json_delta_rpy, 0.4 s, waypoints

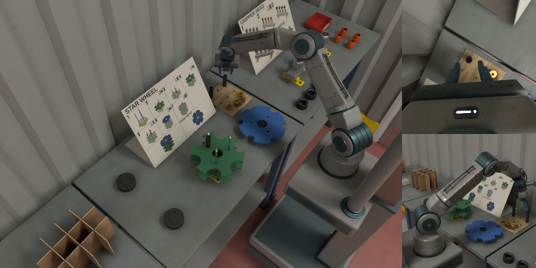R 720 -105 118, 18 -25 -95, -82 -58 0, 42. Base. Camera -12 969 1308, 38 -47 -80, -76 -65 1

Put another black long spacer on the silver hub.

{"arm": {"position": {"x": 7.9, "y": -10.6, "z": -58.4}, "rotation": {"roll": -0.3, "pitch": -0.1, "yaw": 0.0}}}
